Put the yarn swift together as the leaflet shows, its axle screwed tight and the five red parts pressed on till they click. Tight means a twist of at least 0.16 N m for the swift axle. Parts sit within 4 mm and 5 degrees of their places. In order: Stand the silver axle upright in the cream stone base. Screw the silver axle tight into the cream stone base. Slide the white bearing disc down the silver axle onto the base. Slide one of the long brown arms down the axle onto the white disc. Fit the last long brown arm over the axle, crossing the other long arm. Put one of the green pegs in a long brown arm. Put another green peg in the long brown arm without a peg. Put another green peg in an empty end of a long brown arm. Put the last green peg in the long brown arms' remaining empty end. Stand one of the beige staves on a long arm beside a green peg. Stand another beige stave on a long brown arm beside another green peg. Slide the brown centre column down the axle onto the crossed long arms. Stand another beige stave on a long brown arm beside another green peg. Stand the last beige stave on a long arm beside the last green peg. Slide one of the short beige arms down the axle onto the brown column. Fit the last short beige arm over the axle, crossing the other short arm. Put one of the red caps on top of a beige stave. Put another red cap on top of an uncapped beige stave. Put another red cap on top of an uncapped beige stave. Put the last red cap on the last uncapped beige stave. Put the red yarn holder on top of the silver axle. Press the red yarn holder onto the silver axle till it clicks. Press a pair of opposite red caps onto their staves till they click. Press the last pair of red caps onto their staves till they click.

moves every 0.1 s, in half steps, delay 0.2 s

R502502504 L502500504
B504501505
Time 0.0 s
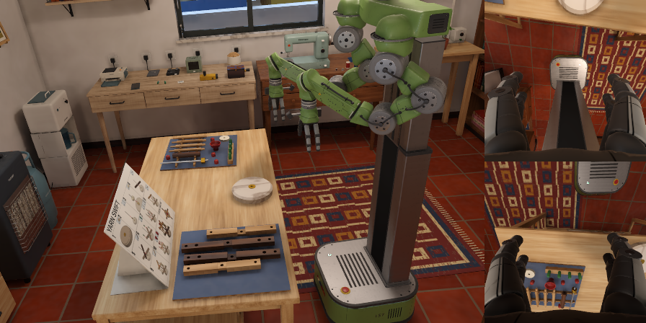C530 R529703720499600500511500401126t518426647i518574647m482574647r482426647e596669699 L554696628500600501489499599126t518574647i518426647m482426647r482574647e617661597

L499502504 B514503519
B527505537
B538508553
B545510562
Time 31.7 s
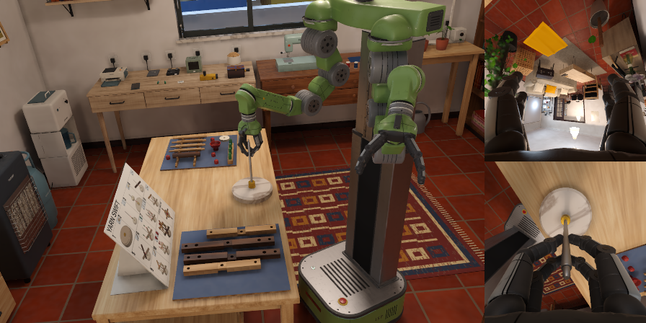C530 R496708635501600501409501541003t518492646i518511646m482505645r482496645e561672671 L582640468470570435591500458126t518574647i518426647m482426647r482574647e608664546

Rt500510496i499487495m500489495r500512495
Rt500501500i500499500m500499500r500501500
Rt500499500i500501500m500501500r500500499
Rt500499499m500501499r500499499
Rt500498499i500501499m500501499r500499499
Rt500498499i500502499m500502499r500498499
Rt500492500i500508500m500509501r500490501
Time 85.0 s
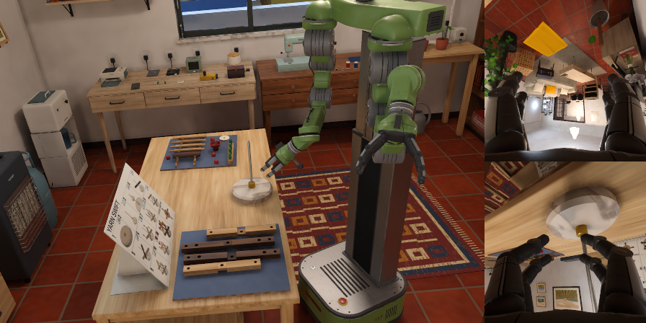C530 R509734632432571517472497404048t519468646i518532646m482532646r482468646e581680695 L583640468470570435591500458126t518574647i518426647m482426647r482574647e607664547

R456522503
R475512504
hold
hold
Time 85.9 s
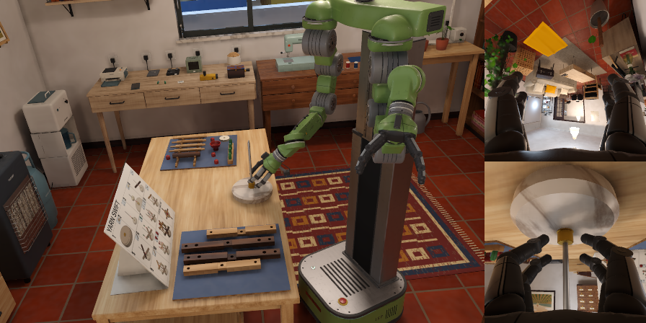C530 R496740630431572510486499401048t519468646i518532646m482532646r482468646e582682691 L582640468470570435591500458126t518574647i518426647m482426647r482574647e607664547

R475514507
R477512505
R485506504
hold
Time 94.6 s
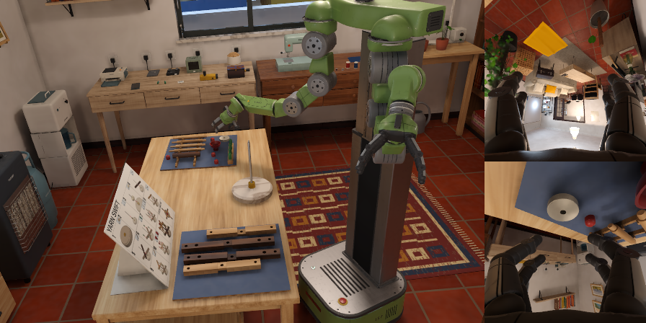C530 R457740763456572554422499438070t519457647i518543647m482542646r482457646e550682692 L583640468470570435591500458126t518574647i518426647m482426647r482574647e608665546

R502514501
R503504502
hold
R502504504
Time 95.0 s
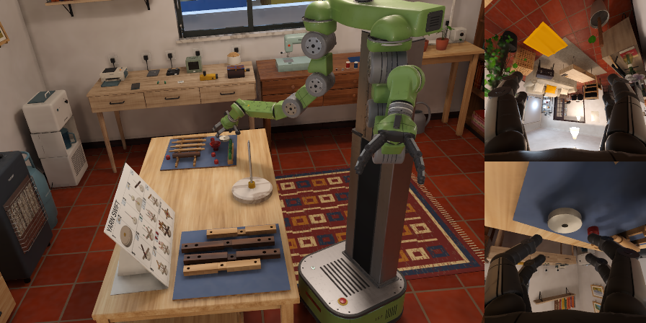C530 R457742763456572554422499438070t519457647i518543647m482542646r482457646e550683692 L582640468470570435591500458126t518574647i518426647m482426647r482574647e608665546

R502516501
R500530500501502498500
R500536500
R498532499
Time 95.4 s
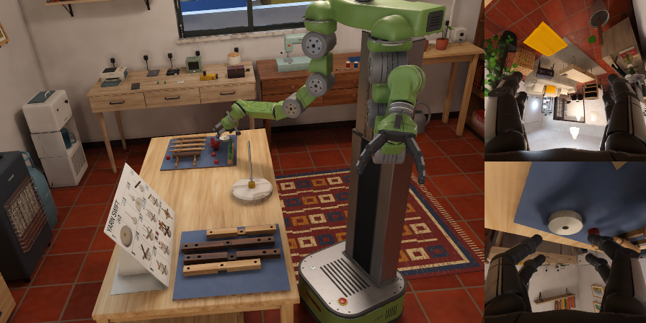C530 R457746763457572555421500439070t519457647i518543647m482542646r482457646e549683692 L582640468470570435591500458126t518574647i518426647m482426647r482574647e608665546

R500520500
hold
hold
hold
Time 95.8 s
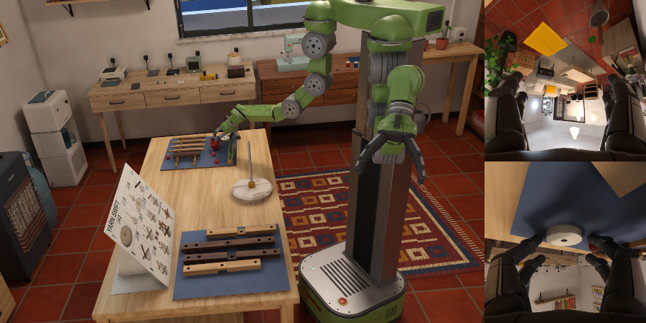C530 R457748762457572555421500439069t519457647i518542646m482542646r482457646e548683692 L583640468470570435591500458126t518574647i518426647m482426647r482574647e608665546

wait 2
Rt500506500i500494500m500494500r500506500
Rt500511500i500489500m500489500r500511500
Rt500512500i500488500m500488500r500512500
Rt500503500i500494500m500495500r500505500
Rt500512497i500481496m500483496r500517496
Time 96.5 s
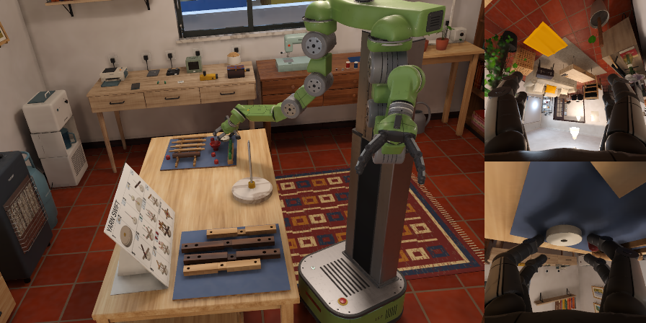C530 R457748762457572555421500439057t519465647i518538647m482535646r482464646e548683692 L582640468470570435591500458126t518574647i518426647m482426647r482574647e608665546

Rt500520494i500469491m500472491r500528491
Rt500522494i500468490m500473491r500528491
R502504504t500520495i500470492m500486496r500515496
Rt500515497i500477495m500503503r500497503
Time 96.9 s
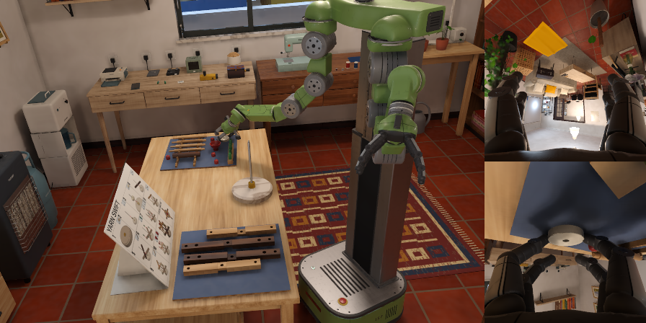C530 R457749762457572555421500439048t519470646i518534646m482513641r482487641e548683692 L582640468470570435591500458126t518574647i518426647m482426647r482574647e608665546

Rt500511498i500482497m500510505r500490505
Rt500508498i500486498m500512504r500487504
Rt500504499i500493499m500503501r500497501
Rt500501500i500499500m500493497r500507497
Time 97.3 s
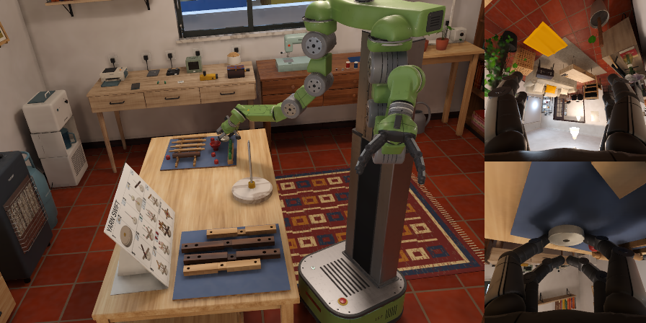C530 R457749762457572555421500439049t519470647i518535646m482513643r482487643e549683692 L583640468470570435591500458126t518574647i518426647m482426647r482574647e608665546

Rt500499500i500501500m500492497r500508497
Ri500501500m500496498r500504498
Rt500499499i500502500m500501499r500500499
Rt500498500i500503500m500503500r500498500
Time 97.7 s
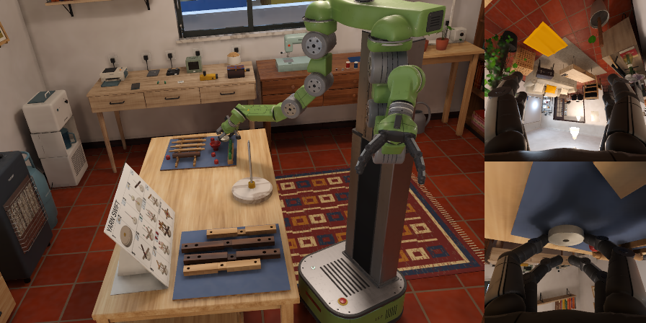C530 R457749762457572555421500439052t519468647i518535646m482510641r482490641e549683692 L583640468470570435591500458126t518574647i518426647m482426647r482574647e607665546

Rt500492500i500510500m500517503r500484503
Rt500486500i500518500m500528505r500472505
Rt500490500i500521500m500526505r500473505
Rt500497500i500519500m500518503r500482503
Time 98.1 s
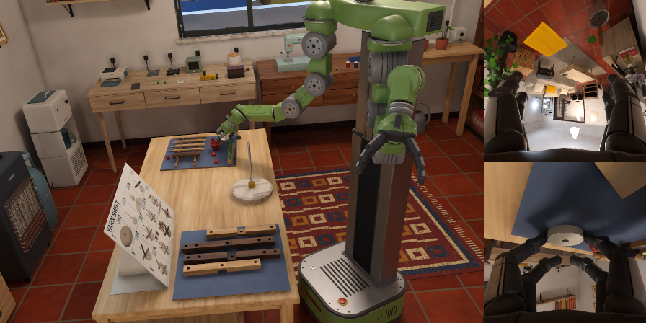C530 R457749762457572555421500439065t519459647i518540646m482524644r482477644e549683692 L582640468470570435591500458126t518574647i518426647m482426647r482574647e607665546

Rt500502500i500513499r500491501
Rm500504500
R499498502
R499484502i500502500r500498500
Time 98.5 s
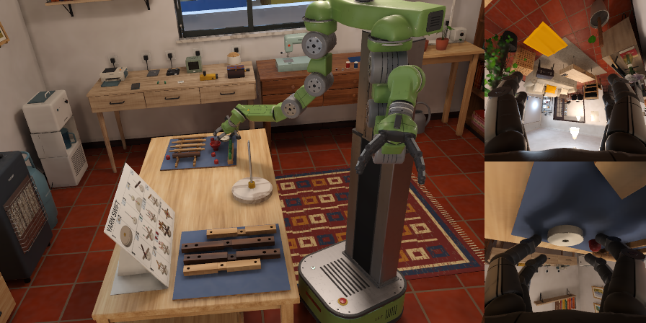C530 R457749762457572555421500439085t519457647i518557646m482542647r482458647e549683692 L582640468470570435591500458126t518574647i518426647m482426647r482574647e607665546

R498470503i500494501m500501500
R499464502i500486501
R502472501i500487501
R500486503t500502500i500498500m500497500r500503499
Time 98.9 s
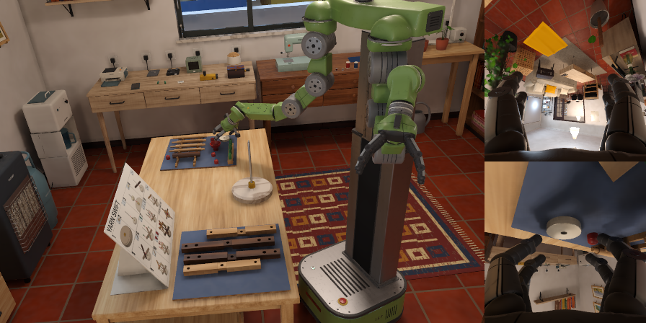C530 R457743762457572555421500439080t519457646i518553647m482543646r482457647e549683691 L582640468470570435591500458126t518574647i518426647m482426647r482574647e608665546

Rt500507499i500496500m500490499r500510499
Rt499500500i500496500m500501500r500499500
Rt500497500
hold
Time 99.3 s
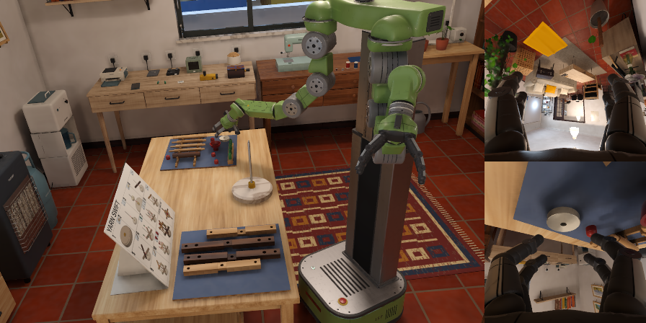C530 R457741762457572555421500439068t519461646i518545647m482537646r482462646e550683691 L582640468470570435591500458126t518574647i518426647m482426647r482574647e608665546

Rr500498500
hold
hold
R500492503
R499482504
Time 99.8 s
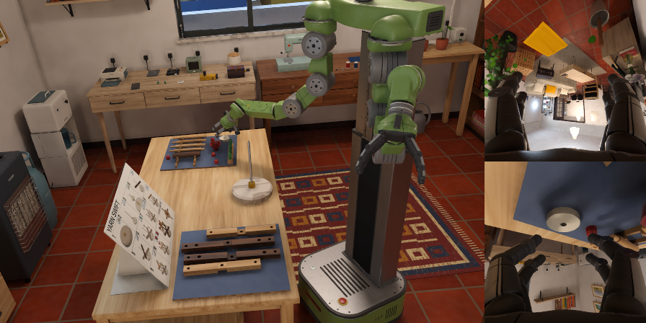C530 R457741762457572555421500439071t519457646i518543647m482543646r482457647e550683691 L583640468470570435591500458126t518574647i518426647m482426647r482574647e608665546

R501488506499498502500
R501502506
R502516504
R500522503
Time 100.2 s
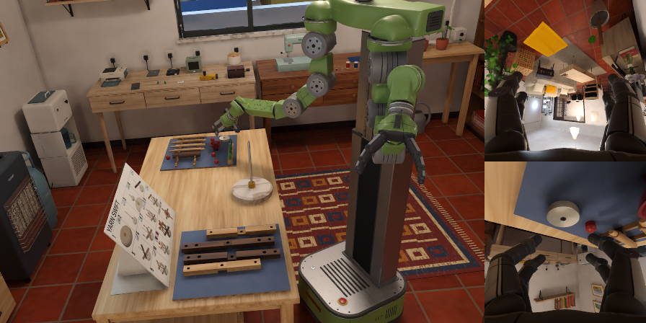C530 R457739762456572555421499438071t519457646i518543647m482543646r482457647e550682691 L582640468470570435591500458126t518574647i518426647m482426647r482574647e608665546

R500518503
hold
hold
hold
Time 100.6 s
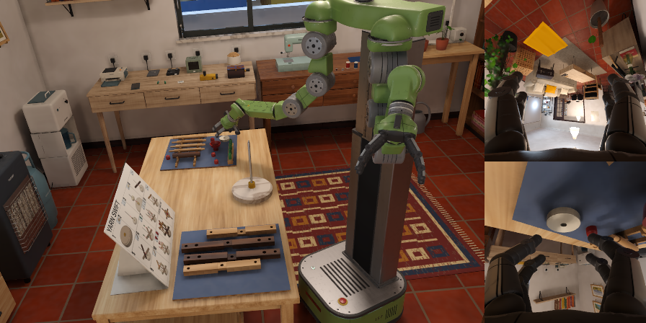C530 R457742762456571555421499438071t519457646i518543647m482543646r482457647e550683691 L582640468470570435591500458126t518574647i518426647m482426647r482574647e608665546

R502512504
R501524506
R501530506
R501530506
R502526504500500497500
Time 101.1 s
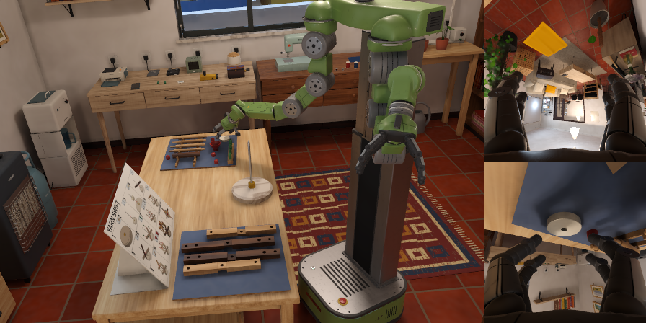C530 R457746762456572555421499438071t519457646i518543647m482543646r482457647e549683692 L582640468470570435591500458126t518574647i518426647m482426647r482574647e608665546

R502522504
R500512503500500500500
R503508502
hold
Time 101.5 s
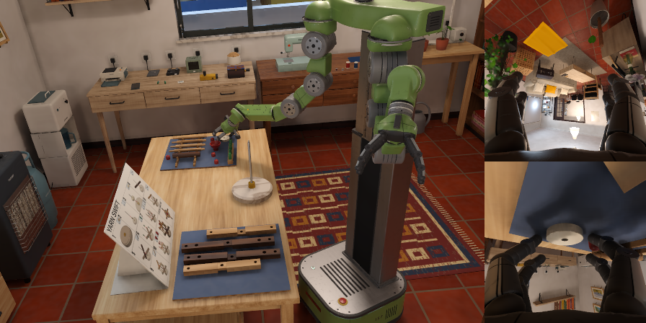C530 R457748763457572555421500438070t519457646i518543647m482543646r482457647e548683692 L583640468470570435591500458126t518574647i518426647m482426647r482574647e608665546

hold
Rt500503500i500497500m500497500r500503500
Rt500509500i500492500m500491500r500508500
Rt500512500i500488500m500488500r500512500
Rt500510500m500490500r500510500
Rt500505500i500489500m500495500r500505500
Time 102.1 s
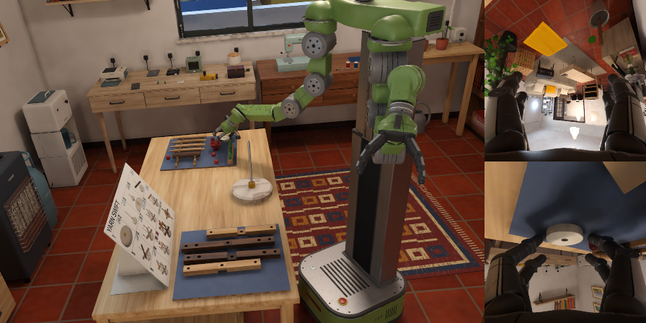C530 R457749763457572555421499438064t519463646i518542647m482538647r482462647e548683692 L582640468470570435591500458126t518574647i518426647m482426647r482574647e608665546

Rt500503499i500495499m500495499r500505499
Rt500510498i500484497m500485497r500515497
Rt500517495i500473493m500476492r500524492
Ri500473493
